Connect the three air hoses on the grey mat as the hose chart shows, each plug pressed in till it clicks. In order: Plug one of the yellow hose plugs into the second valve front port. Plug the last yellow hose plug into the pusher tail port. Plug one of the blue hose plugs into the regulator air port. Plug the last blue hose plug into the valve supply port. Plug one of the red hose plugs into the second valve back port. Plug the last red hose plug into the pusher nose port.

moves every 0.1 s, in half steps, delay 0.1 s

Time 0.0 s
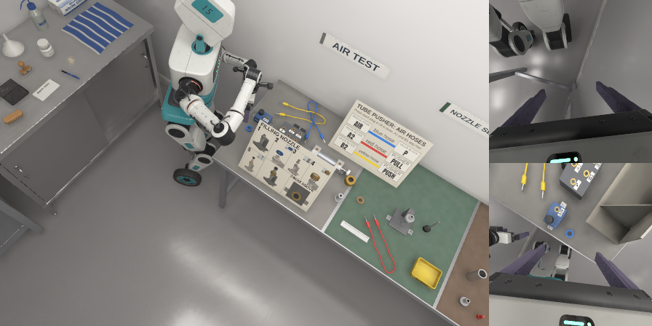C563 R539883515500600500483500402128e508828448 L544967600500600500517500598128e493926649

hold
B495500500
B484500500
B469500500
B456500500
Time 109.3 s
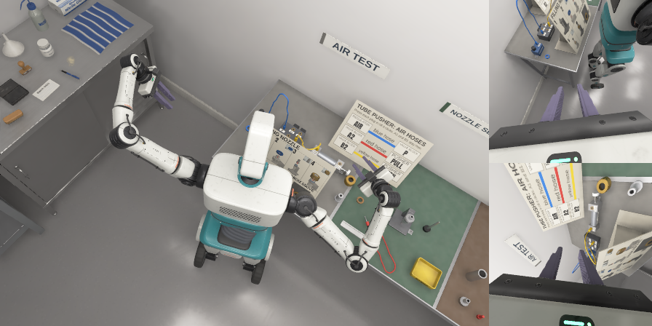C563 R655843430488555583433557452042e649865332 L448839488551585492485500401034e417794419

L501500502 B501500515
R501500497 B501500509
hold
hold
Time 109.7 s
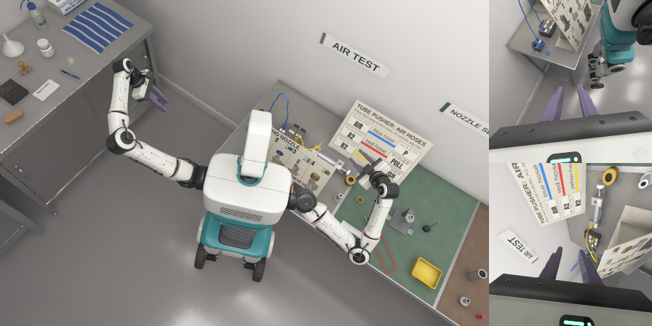C563 R653843435484555582435557450042e651865336 L444839485552585494489500401034e416794416

hold
hold
hold
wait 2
R503504501498502508500
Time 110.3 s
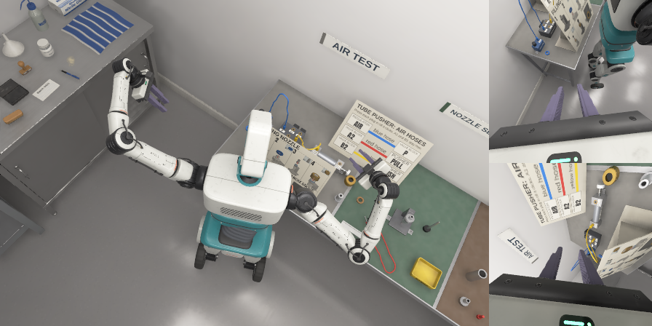C563 R653843435484554582435557450042e651866336 L444839486552585494489499401034e416794416

R507508501495508516500
R513514499492512527500
R518520499489516538500
R525524500486522549500e498496497
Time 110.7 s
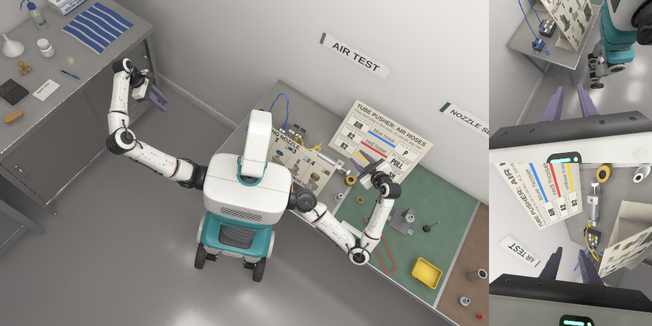C563 R655844435482555581426547452042e650865335 L444839486552585494489499401034e416794416

R531530499482530558500e498496497
R535538497477534565500e497488490
R540546494474538572500e496484489
R547552490470544578500e497482490
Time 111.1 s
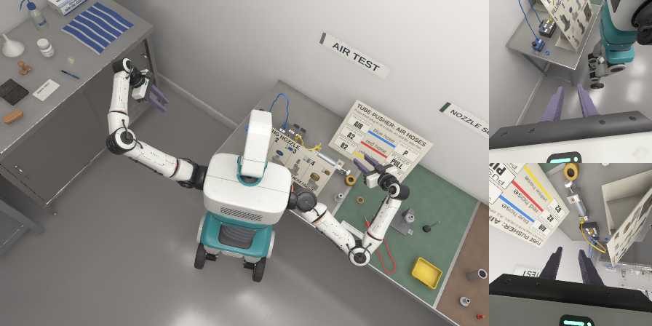C563 R661851435474556579406504466042e650863333 L444839486552585494489500401034e416794416

R552560487466550583500e492486486
R556566481463556585500e492482486
R558570472461560586500e492482486
R560576464459564587500e492480486
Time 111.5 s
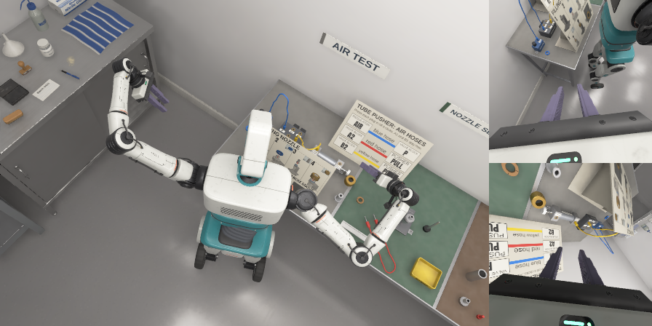C563 R672864432467556576419442508042e649859331 L444839486552585494489499401034e416794416

R560580455458566585500e492478486
R559582446457568583500e493478488
R557582438458570581500e493476488
R553578431459570575500e490480487
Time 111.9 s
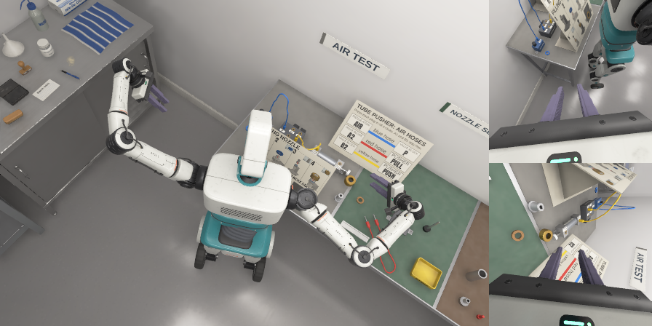C563 R685881422466557575486418556042e647855328 L444839486552585494489500401034e416794416

R551574426461568570500
R546570422464566563500
R540564420466562558500
R536554421468558550500e497484495
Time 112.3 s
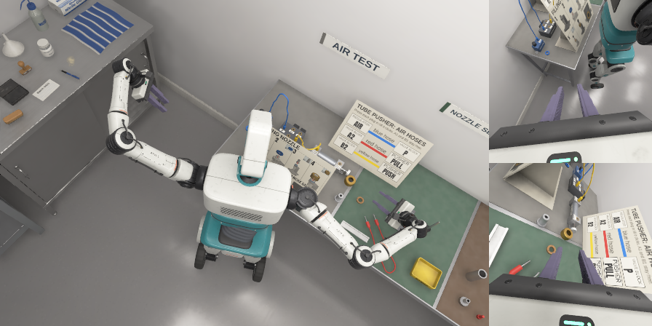C563 R697900404474562574565454561042e646848326 L444839486552585494489499401034e416794416

R530544426473552542500
R523536435478546535500
R519530444482538529500
R514522456487528521500
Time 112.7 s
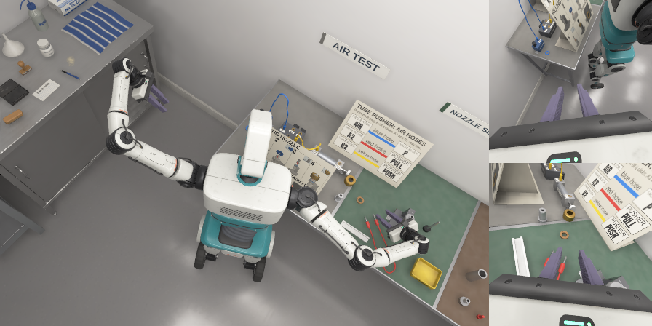C563 R703909388481568571593489536042e645846325 L444839485552585494489500401034e416793416

R510514469489518513500
R504508482492510507500
hold
R500500500500500500500
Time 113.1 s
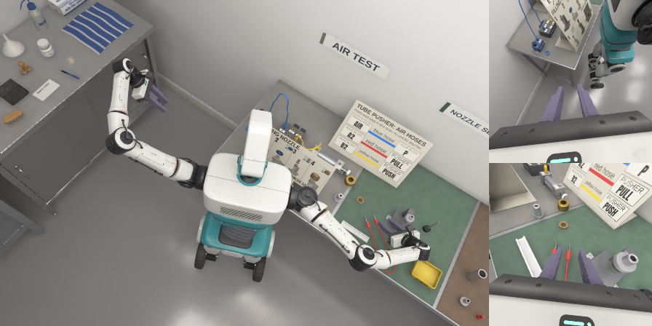C563 R705912382483571568597500524042e645844325 L444839486552585494489500401034e416793416

hold
hold
R498510508
R495522516
R494534522
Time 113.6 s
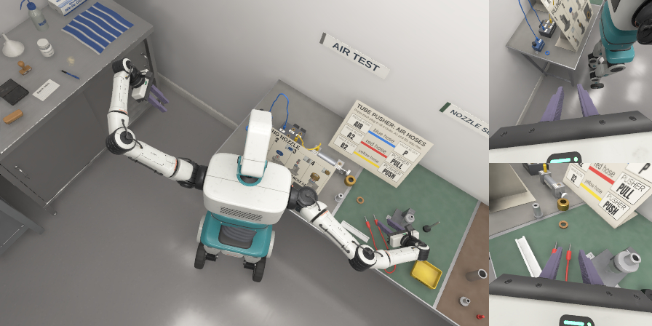C563 R705913383483571568597500524042e645845325 L444839486552585494489500401034e416793416

R493540520
R494534517
R497526511
R499524503500500500500e505518504
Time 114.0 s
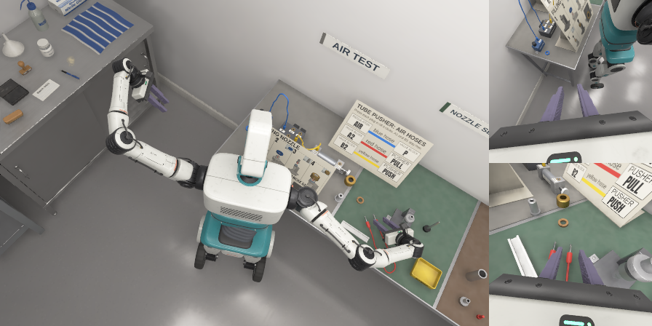C563 R703921387483571569597500525042e646847326 L444839486552585494489499401034e416793416

R500524500e505520504
R500520500
R499516498
R500514500
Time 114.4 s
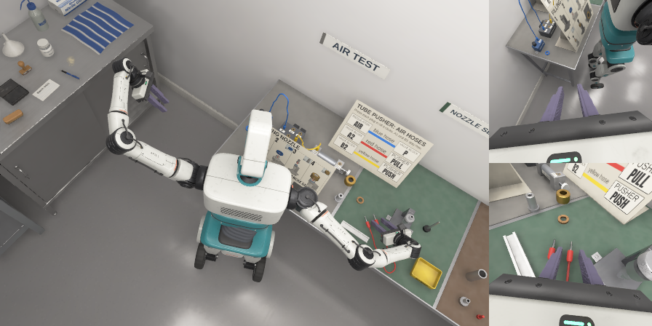C563 R703926387482571569597500525042e646851327 L444839486552585494489499401034e416794416

R500514500
R500512500
R500514500
hold
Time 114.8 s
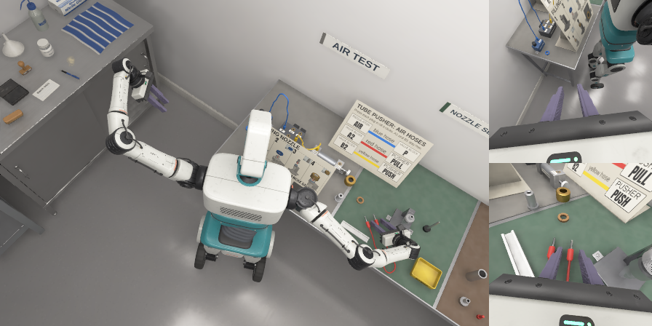C563 R703927387483570569597500525042e647852327 L444839485552585494489500401034e416794416

hold
hold
R501508497
R501502497497498499500
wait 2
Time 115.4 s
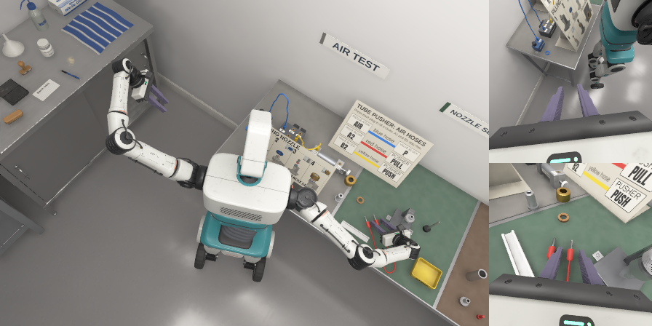C563 R703927387482570569597500525042e647852327 L444839486552585494489499401034e416794416

R501504497500500500460
hold
hold
hold
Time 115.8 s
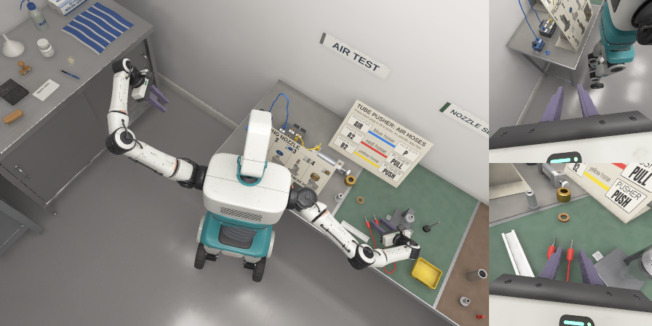C563 R703927387482570569597500525041e647852328 L444839486552585494489499401034e416794416

R498504501
hold
hold
hold
R498472501
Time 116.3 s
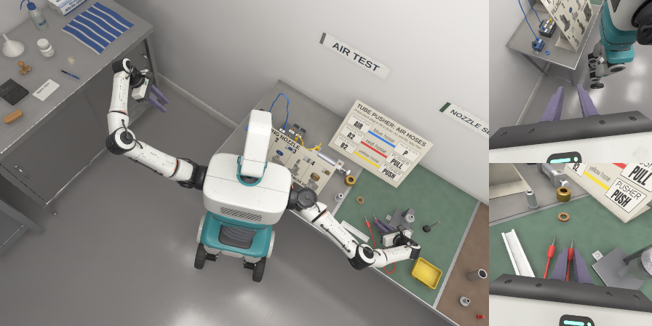C563 R703927387482570569597500525015e647852328 L444839485552585494489500401034e416794416

R502440499497498499500
R517412493486490496500e509448504
R533400486476482493500e528436530
R547398481466474489500e539436549
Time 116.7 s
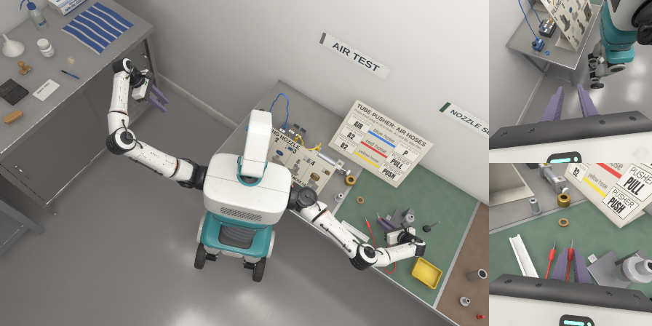C563 R706913386481576562595500530015e649841329 L444839485552585494489500401034e416794416

R553398480462470485500
R549396482459468479500
R540394485460468477500
R525390491460468474500
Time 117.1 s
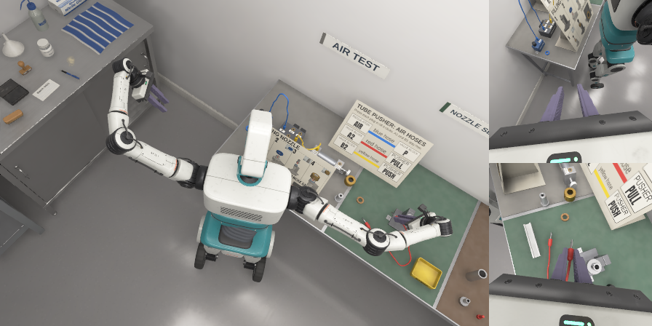C563 R715893382480591537588500548015e656830339 L444839486551586494489500401034e416794416

R505390502464466472500
R477394517468466472500
R452402529474470473500
R436414540478470478500e454428491
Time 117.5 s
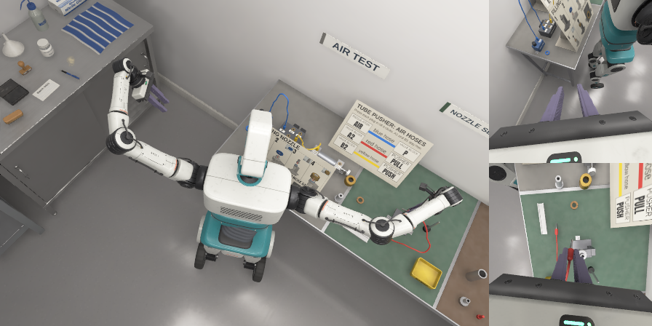C563 R717869382494600506573500568015e654816344 L444839486551586494489500401034e416794416

R431422550482468480500
R444426556485464476500
R461426558485458474500
R481434556488452475500
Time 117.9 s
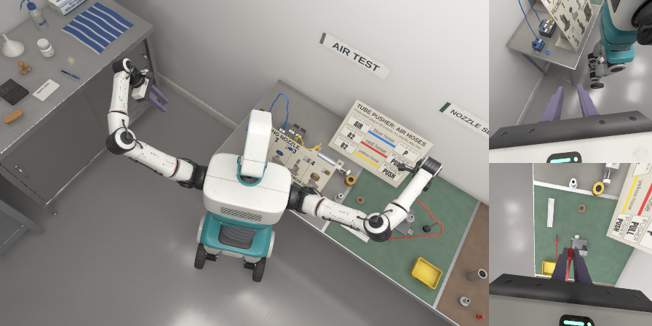C563 R702849394517598491550499586015e644800345 L444839486551586494489500401034e416794416

R495448553492448477500
R500464550496446480500e505508497
R496476550498444480500e510522490
R488486552500442484500
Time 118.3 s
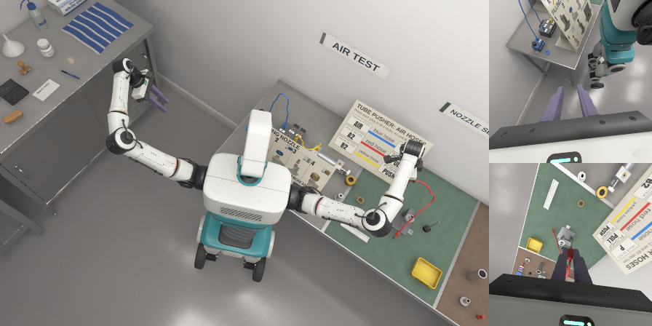C563 R701839405535594494518500598015e644799346 L444839486551586494489499401034e416794416

R482494554502442487500
R474504556502442492500
R467512555503442494500
R460516556503442494500
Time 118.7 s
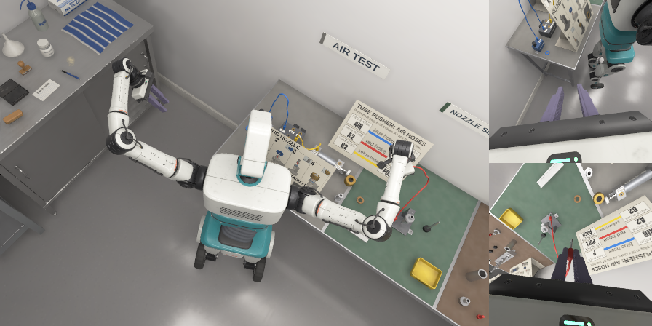C563 R697838417543590512474500596015e646805342 L444839486552585494489499401034e416794416

R456520557503442496500
R452524558502442499500
R449526560502442499500
R446530560502442499500
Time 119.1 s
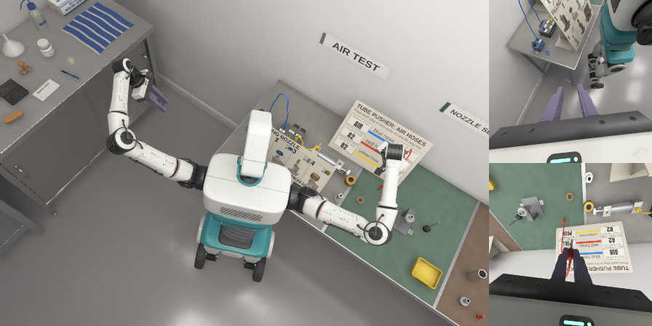C563 R688842429536588531434500576015e650813341 L444839486552585494489499401034e416794416

R443532559502442499500
R442532560502442499500
R442534560500440500500
R440536561501440502500
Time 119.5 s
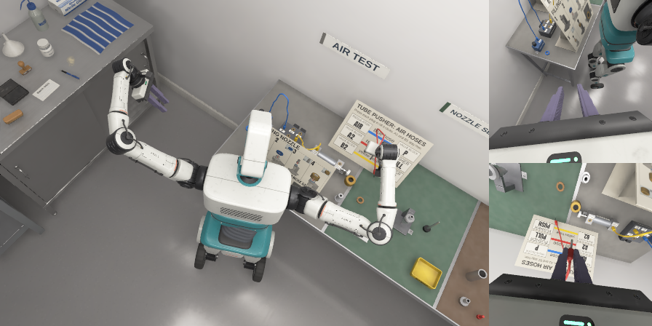C563 R674850444517587546406501534015e658823346 L444839485552585494489499401034e416794416

R438538562503442501500
R436540563503442501500
R433542565503442501500
R433544565503442501500
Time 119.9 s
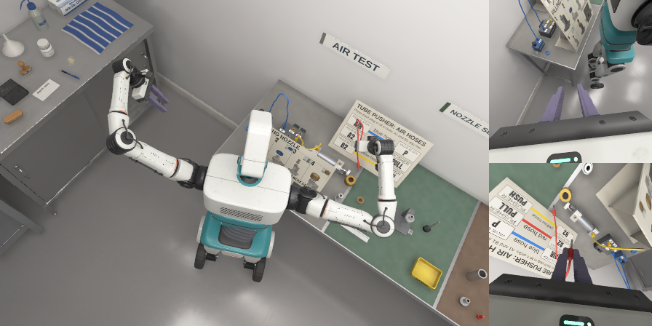C563 R662858456498587549400500495015e664830354 L444839485552585494489500401034e416794416

R433546565503442501500
R429548567505442502500
R428552568506442503500
R426556569507442505500
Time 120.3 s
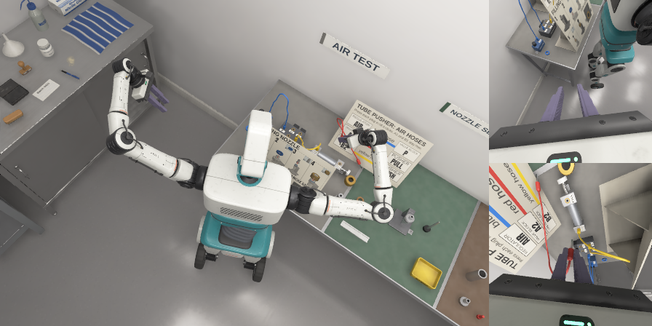C563 R647868471475586545412500452015e670844374 L444839486551586494489500401034e416794416

R425558571508444507500e487564601
R425562571509448509500
R424564570510450510500
R425568567510454515500
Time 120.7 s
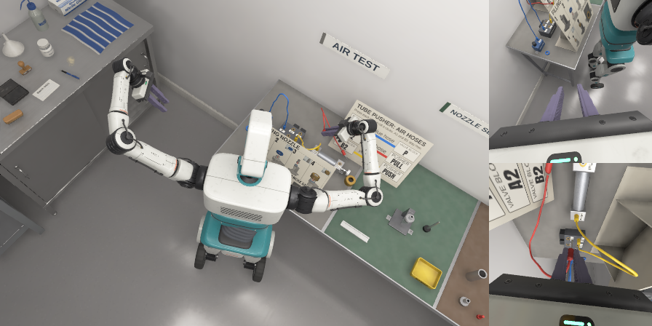C563 R628883489450581532444499417015e666862402 L444839486551586494489500401034e416794416

R430566564510460517500
R444556552508468514500
R460540536506478510500
R482520517
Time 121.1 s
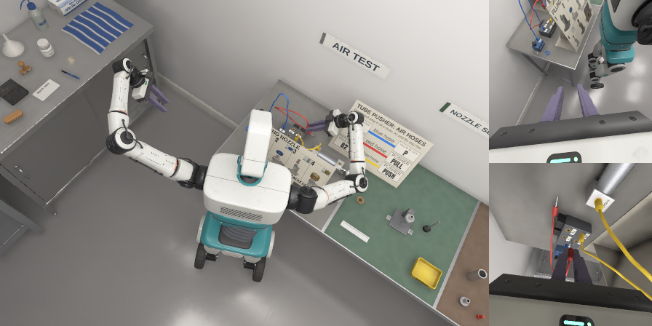C563 R615895500435573521469499405015e658869415 L444839486551586494489499401034e416794416

R496506505503498501500
hold
hold
hold
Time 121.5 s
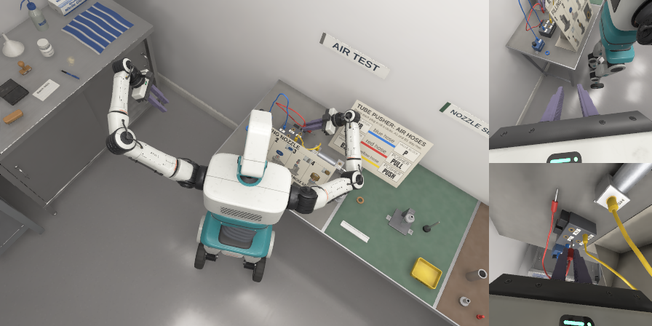C563 R613898503433571519473501404015e656871418 L444839485551586494489500401034e416794416

hold
hold
hold
hold
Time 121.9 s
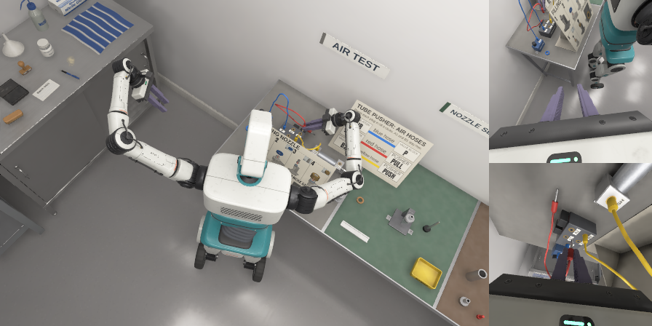C563 R613898503432571519473501404015e656871418 L444839486552585494489499401034e416794416

hold
hold
R499510503499500503500
R498522505
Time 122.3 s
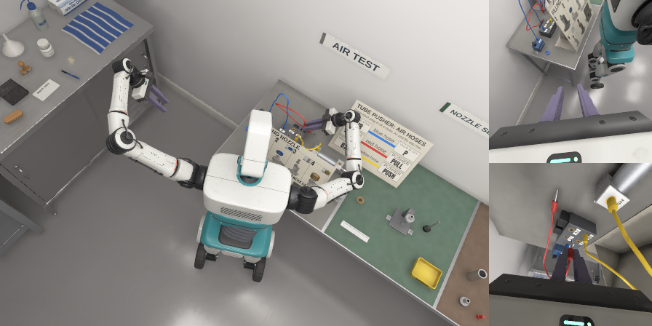C563 R613898503433571519473501404015e656871418 L444839486552585494489499401034e416794416

R499528507499500503500
R499526507
R498522505501500502500
R499520503
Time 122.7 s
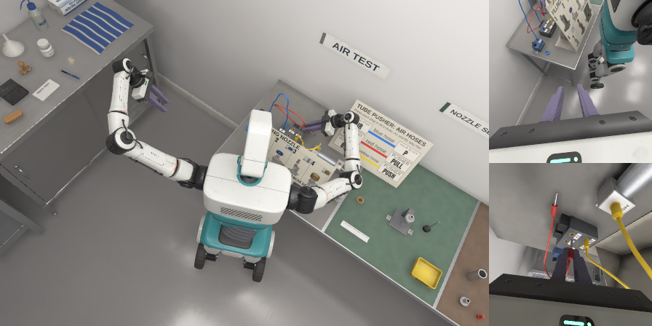C563 R613903504431570519473499404015e655873418 L444839486552585494489499401034e416794416

R500516500
R500512500
R500510500
R500512500
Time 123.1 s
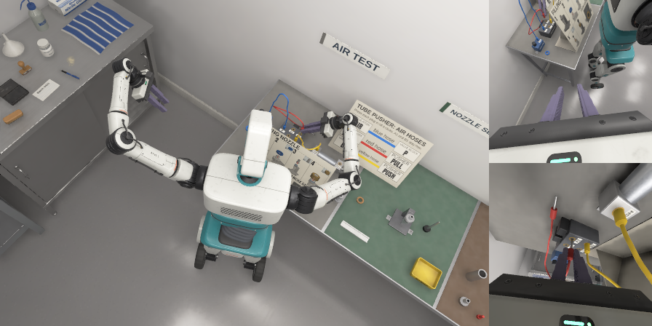C563 R613907504431570519473500404015e654874418 L444839486552585494489500401034e416794416

R500514500501502502500
R500514500500502504500
hold
hold
